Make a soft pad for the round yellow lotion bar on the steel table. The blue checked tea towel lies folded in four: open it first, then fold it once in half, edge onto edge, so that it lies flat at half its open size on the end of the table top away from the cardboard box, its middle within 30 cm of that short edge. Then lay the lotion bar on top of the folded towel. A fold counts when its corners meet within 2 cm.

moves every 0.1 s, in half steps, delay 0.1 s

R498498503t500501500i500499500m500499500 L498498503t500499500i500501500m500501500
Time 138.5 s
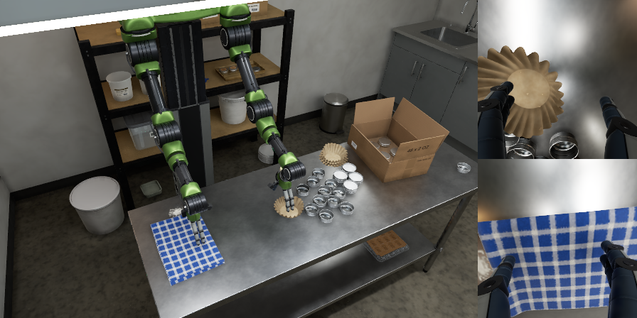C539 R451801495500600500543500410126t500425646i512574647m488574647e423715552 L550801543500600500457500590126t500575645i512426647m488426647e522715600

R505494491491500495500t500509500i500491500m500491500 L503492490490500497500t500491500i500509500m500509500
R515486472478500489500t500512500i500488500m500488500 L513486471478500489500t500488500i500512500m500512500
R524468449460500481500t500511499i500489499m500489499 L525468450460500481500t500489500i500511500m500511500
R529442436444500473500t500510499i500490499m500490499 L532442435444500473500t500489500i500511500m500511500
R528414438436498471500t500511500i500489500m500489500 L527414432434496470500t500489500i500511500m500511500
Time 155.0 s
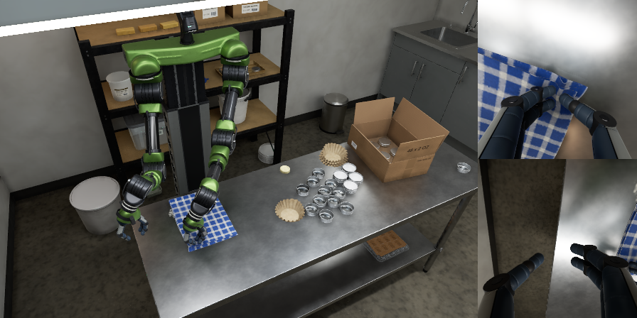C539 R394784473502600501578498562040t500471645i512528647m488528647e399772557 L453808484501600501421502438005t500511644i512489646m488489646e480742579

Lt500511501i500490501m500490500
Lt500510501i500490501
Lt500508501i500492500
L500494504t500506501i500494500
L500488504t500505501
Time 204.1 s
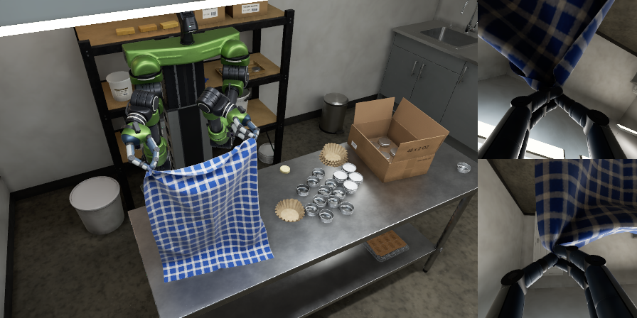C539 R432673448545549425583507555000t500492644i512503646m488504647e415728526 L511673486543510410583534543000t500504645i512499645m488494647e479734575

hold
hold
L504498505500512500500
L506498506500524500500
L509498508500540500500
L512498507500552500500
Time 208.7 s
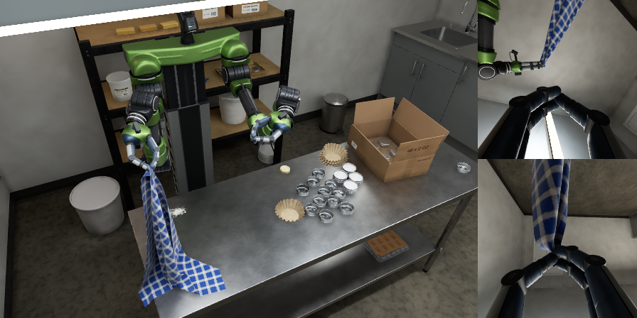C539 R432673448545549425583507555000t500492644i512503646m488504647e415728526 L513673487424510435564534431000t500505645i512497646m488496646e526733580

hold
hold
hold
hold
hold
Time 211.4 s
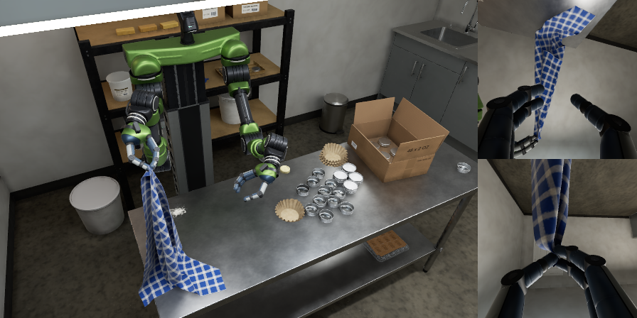C539 R432673448545549425583507555000t500492644i512503646m488504647e415728526 L502735475426547452556502417040t500529646i512472647m488472647e513754589

L480600483498510476500
L489562491
L494530499
L499508502499500497500
hold
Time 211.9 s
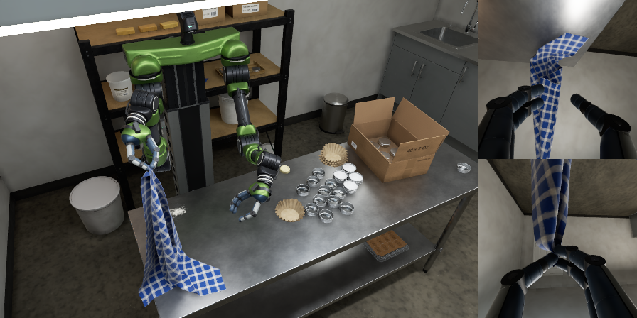C539 R432673448545549425583507555000t500492644i512503646m488504647e415728526 L498752472430556455551494414040t500529646i512472647m488472647e510756590

L501498503
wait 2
R502490508500494500500 L494486510503498514500
R503480514499486502500 L488472516506494532500
R505468519499476502500 L483452525515492553500
R507460523500468500500 L479438532519490570500
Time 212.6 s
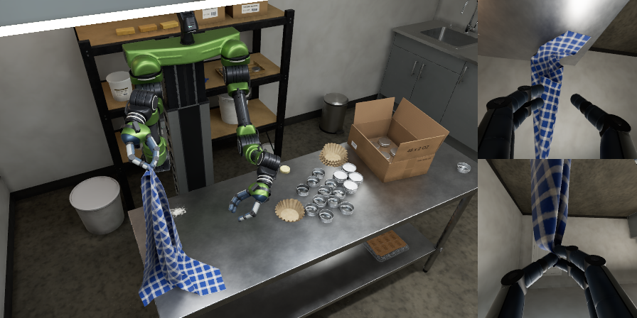C539 R433672449547549426582507557000t500492644i512503646m488504647e415727526 L497751473428553455552499415040t500529646i512472647m488472647e510757590

R511456525500464500500 L481426535523488579500
R511454528498462499500 L485424537525488583500
R513454529498462499500 L492420537527488584500
R512452531500462500500 L499420537529490583500
R514454532500462500500 L506422536532492582500
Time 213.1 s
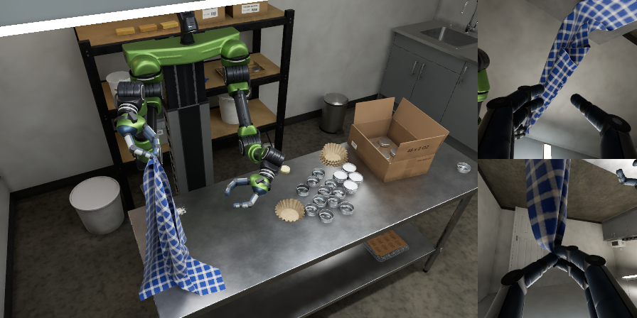C539 R435663454565548441564508577000t500492644i512503646m488504646e406719522 L493734480413512453547544423040t500529646i512472647m488472647e513760594

R514454532500460500500 L512424538534494583500
R515456533500460500500 L518428536537494583500
R516456535500460500500 L522432537540496580500
R518456536500458500500 L527438537541498579500
R520458537498458499500 L529444536544498578500
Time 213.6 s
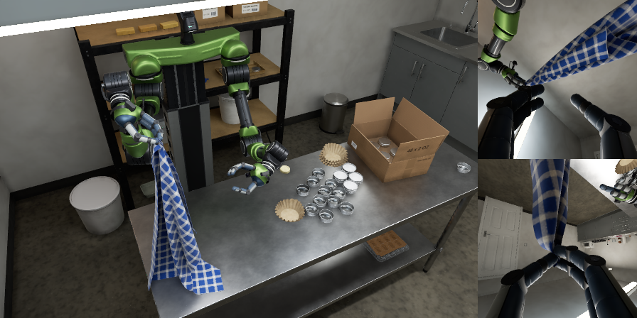C539 R438654460578549462540507591000t500492644i512503646m488504647e400710519 L496718486420474446514580442040t500529646i512472647m488472647e515763598

R520458537499458497500 L532452536548500575500
R521458538501458498500 L532458536549502574500
R522460541500458500500 L534466537553504571500
R524460542500458500500 L530474539554504570500
R524462542498456499500 L527484540558506567500
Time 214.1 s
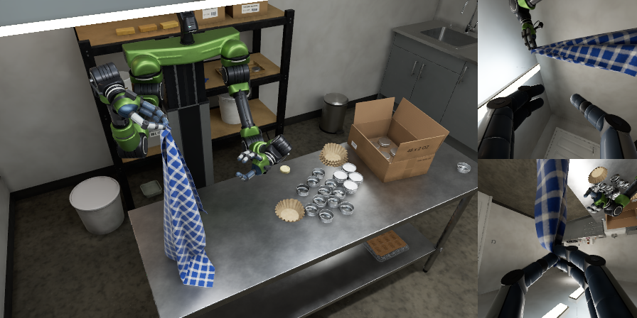C539 R442647467586549484514507599000t500492644i512503646m488504647e396703518 L502709492437458435471591469040t500529646i512472647m488472647e516766601

R525460543498456499500 L524490542559508566500
R525462543498456499500 L520500545562510563500
R527462544500456500500 L515508549564512560500
R529464545500454500500 L510514553568512555500
R529464548500454500500 L504520559570514551500
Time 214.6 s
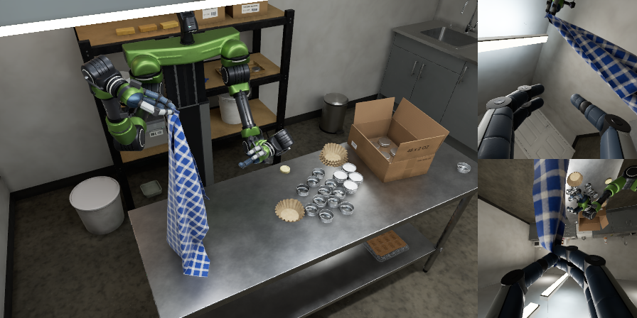C539 R448638477586549514480508598000t500492644i512503646m488504647e396691518 L507708501454465418428569511040t500529646i512472647m488472647e518770607

R531466549500454500500 L499528564572516548500
R533464550500454500500 L494534571574518544500
R533466550501452498500 L488538579576518541500
R533466550501452498500 L483542586577520535500
R529472545500460500500 L485538580568518527500
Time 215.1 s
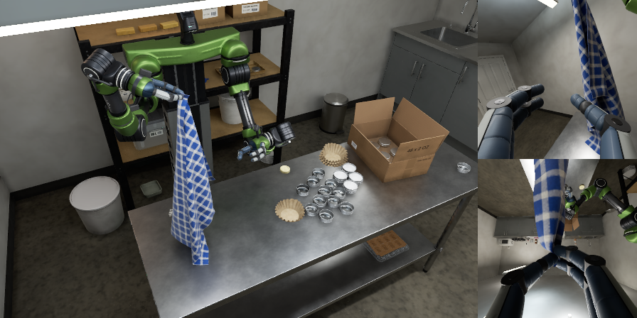C539 R453632486578549539452507587000t500492644i512503646m488504647e399683519 L506715513453491412415531543040t500529646i512472647m488472647e519772611

R522476537500468500500 L486530566554514519500
R513486524500480500500 L490520543535510512500
R506492513
L498502511
hold
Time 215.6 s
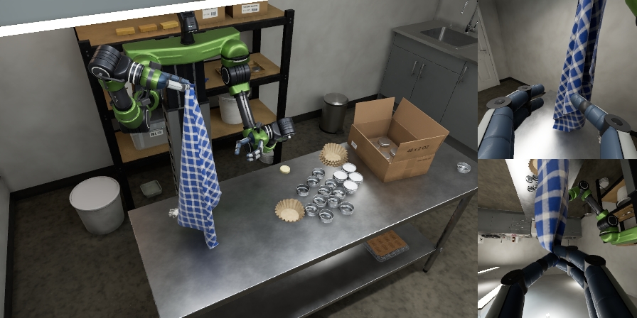C539 R457628493568548555434507575000t500492644i512503646m488504647e403676520 L504721525444515418418501557040t500529646i512472647m488472647e519774614

hold
hold
hold
hold
hold
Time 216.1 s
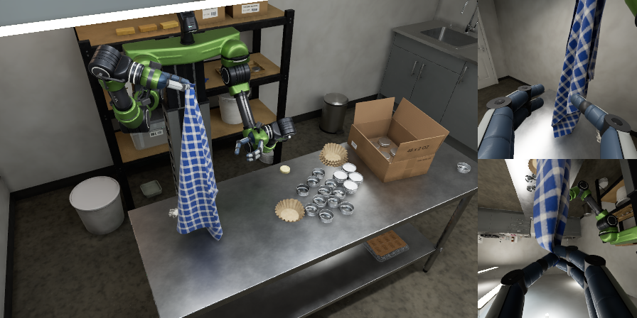C539 R457628493568548555434507575000t500492644i512503646m488504647e403676520 L504721525444515419418501557040t500529646i512472647m488472647e520774614

hold
hold
hold
hold
hold
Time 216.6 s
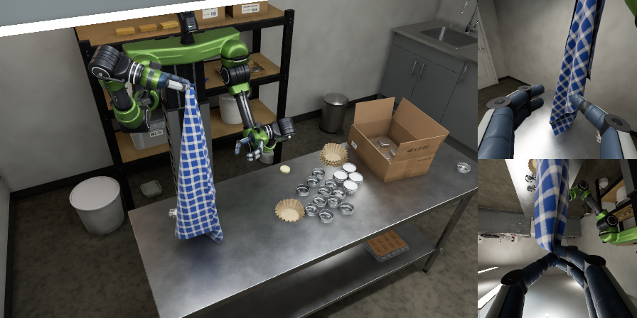C539 R457628492568548555434507575000t500492644i512503646m488504647e403676520 L504721525444515419418501557040t500529646i512472647m488472647e520774614

hold
hold
hold
hold
hold
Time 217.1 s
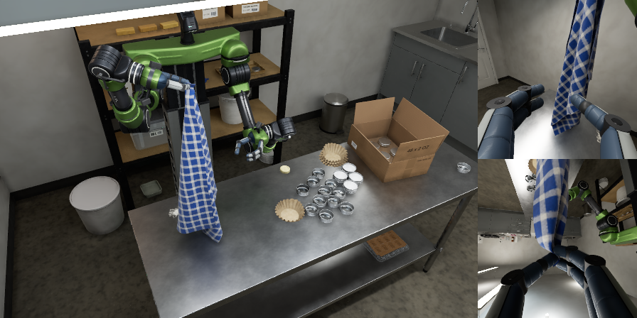C539 R457628492568548555434507575000t500492644i512503646m488504647e403676520 L504721525444515419418501557040t500529646i512472647m488472647e520774614

hold
hold
hold
hold
hold
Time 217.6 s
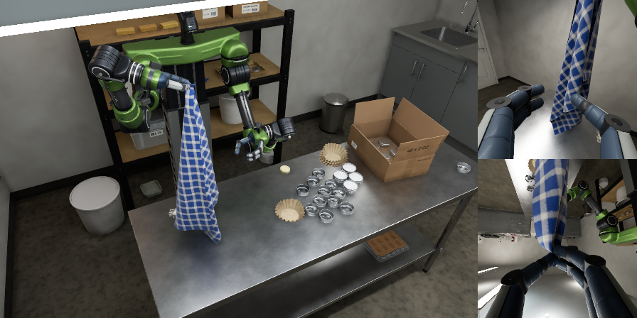C539 R457628492568548555434507575000t500492644i512503646m488504647e403676520 L504721525444515419418501557040t500529646i512472647m488472647e520774614

hold
hold
hold
hold
hold
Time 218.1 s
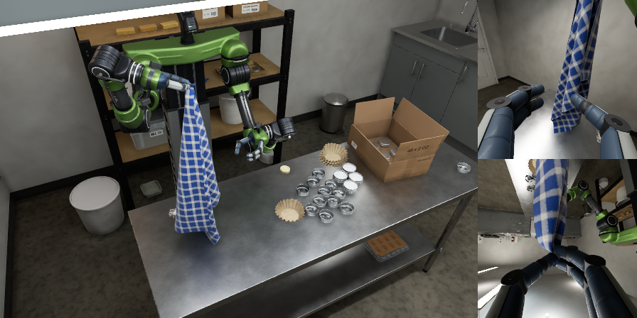C539 R457628492568548555434507575000t500492644i512503646m488504647e403676520 L504721525444515419418501557040t500529646i512472647m488472647e520774614

hold
hold
hold
hold
hold
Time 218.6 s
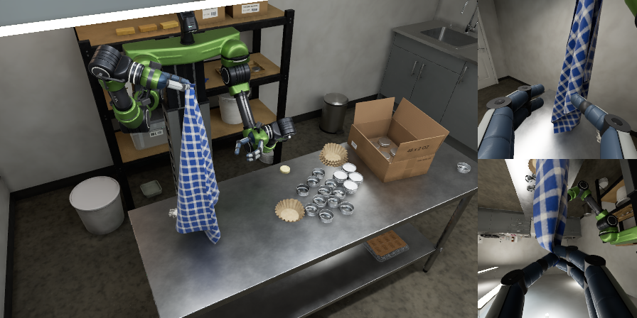C539 R457628492568548555434507575000t500492644i512503646m488504647e403676520 L504721525444515419418501557040t500529646i512472647m488472647e520774614

hold
hold
hold
hold
hold
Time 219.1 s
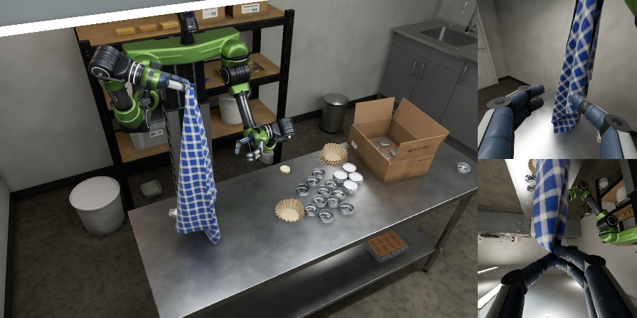C539 R457628492568548555434507575000t500492644i512503646m488504647e403676520 L504721525444515419418501557040t500529646i512472647m488472647e520774614

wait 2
L495500504
L477508507499498502500t500505500i500495500m500495500
L453516512497498501500
L421528518496496502500
L398538523496496502500
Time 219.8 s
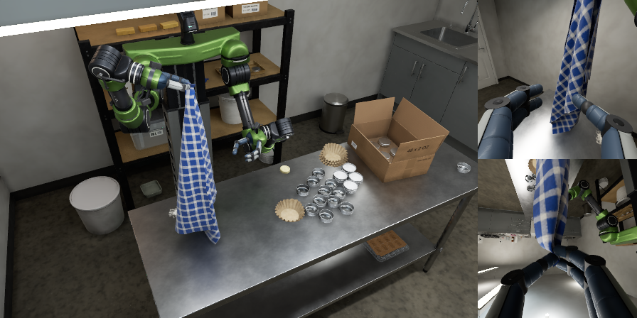C539 R457628492568548555434507575000t500492644i512503646m488504647e403676520 L501722525444514418417501556047t500532646i512469647m488469647e517775615

L385544524495496504500
L380544521493498503500
L381542515493498503500
L382538506495498504500
L392530489495496504500
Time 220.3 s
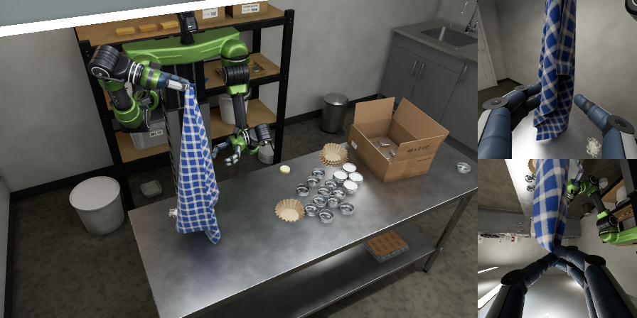C539 R457628493568548555434507575000t500492644i512503646m488504647e403676520 L475731529447510416416501554050t500534646i512467647m488467647e502784629

L407522472
L430512461496498502500
L453508453
L479502450497498501500
L498500450497498501500
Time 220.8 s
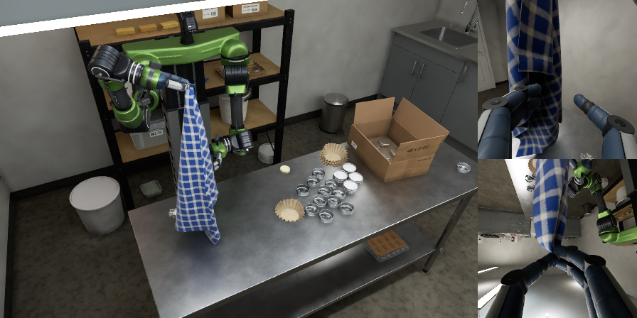C539 R457628492568548555434507575000t500492644i512503646m488504647e403676520 L459735521448507415415500552050t500534646i512467647m488467647e497784627

L512500453
L517498456497498501500
L518500466
L514498476499498502500
L510498487
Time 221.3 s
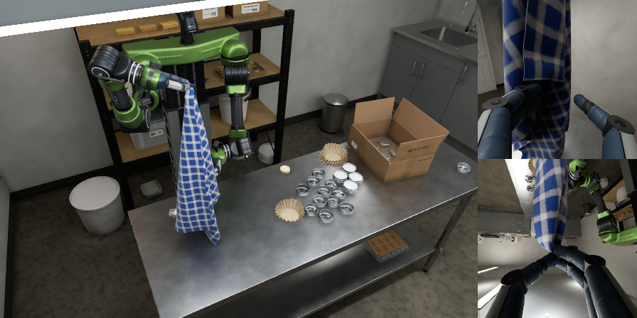C539 R457628492568548555434507575000t500492644i512503646m488504647e403676520 L461736512449506414414501551050t500534646i512467647m488467647e498781621

L505498496499500502500
hold
hold
hold
L501498503
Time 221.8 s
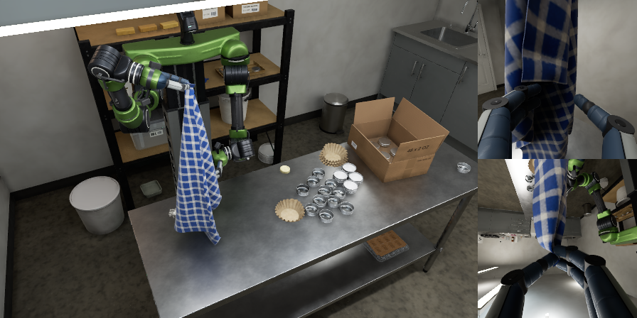C539 R457628492568548555434507575000t500492644i512503646m488504647e403676520 L462736510449505414414500551050t500534646i512467647m488467647e498781621

hold
hold
hold
hold
hold
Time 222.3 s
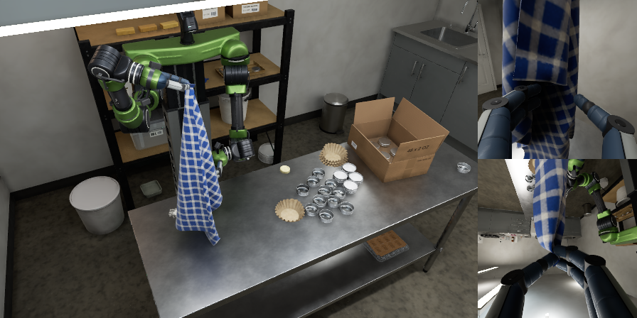C539 R457628492568548555434507575000t500492644i512503646m488504647e403676520 L462736510449505414414500551050t500534646i512467647m488467647e498781621

hold
hold
hold
hold
hold
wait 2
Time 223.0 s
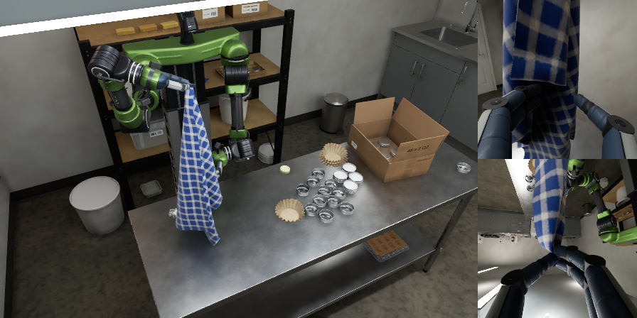C539 R457628492568548555434507575000t500492644i512503646m488504647e403676520 L462736510449505414414500551050t500534646i512467647m488467647e498781621

hold
hold
hold
hold
hold
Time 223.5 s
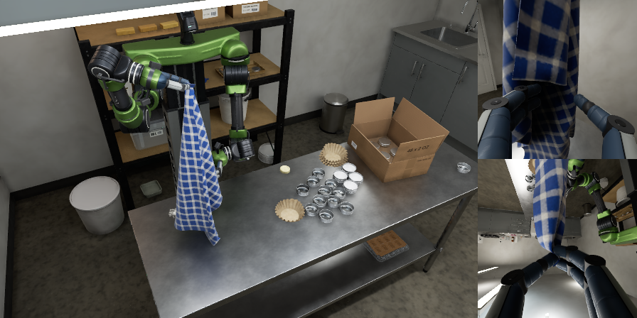C539 R457628492568548555434507575000t500492644i512503646m488504647e403676520 L462736510449505414414500551050t500534646i512467647m488467647e498781621

hold
hold
hold
hold
hold
